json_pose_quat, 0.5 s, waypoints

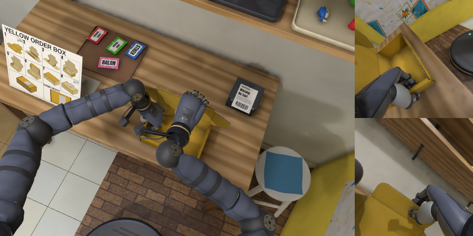R 622 -24 1061, 66 0 -75, 75 0 66, 0, tips 15 39 124, 21 53 124, 5 52 125, -13 53 122, -28 57 109. L 572 104 840, 0 27 -96, -2 96 27, 6, tips 16 -37 123, 21 -56 124, 4 -58 123, -12 -59 121, -27 -58 109. Base. Camera 223 -83 1812, 40 9 -91, 38 -92 8
{"right": {"position": [0.622, -0.024, 1.061], "rotation": [0.253, 0.662, 0.660, 0.250], "gripper": 0.000, "thumb": [0.015, 0.039, 0.124], "index": [0.021, 0.053, 0.124], "middle": [0.005, 0.052, 0.125], "ring": [-0.013, 0.053, 0.122], "little": [-0.028, 0.057, 0.109]}, "left": {"position": [0.572, 0.104, 0.840], "rotation": [0.001, -0.011, 0.991, 0.134], "gripper": 0.006, "thumb": [0.016, -0.037, 0.123], "index": [0.021, -0.056, 0.124], "middle": [0.004, -0.058, 0.123], "ring": [-0.012, -0.059, 0.121], "little": [-0.027, -0.058, 0.109]}, "base": [0.000, 0.000, 0.000]}

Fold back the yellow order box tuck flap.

{"right": {"position": [0.624, -0.024, 1.027], "rotation": [0.360, 0.612, 0.607, 0.357], "thumb": [0.017, 0.058, 0.116], "index": [0.020, 0.045, 0.121], "middle": [0.005, 0.045, 0.122], "ring": [-0.013, 0.049, 0.120], "little": [-0.028, 0.055, 0.109]}, "left": {"position": [0.573, 0.106, 0.831], "rotation": [-0.001, -0.010, 0.991, 0.136], "gripper": 0.000, "thumb": [0.017, -0.052, 0.117], "index": [0.020, -0.049, 0.122], "middle": [0.004, -0.057, 0.123], "ring": [-0.012, -0.060, 0.120], "little": [-0.028, -0.058, 0.109]}}
